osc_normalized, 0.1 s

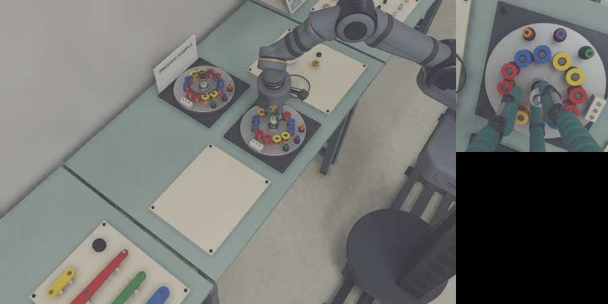R 594 160 931, -1 -17 -99, -87 49 -8, 30. Base. Camera 176 924 2035, 35 -42 -84, -79 -61 -2

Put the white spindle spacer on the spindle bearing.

[0.002, 0.000, -0.037, 0.000, 0.000, 0.000, 0.66, 0.000, 0.000, 0.000]
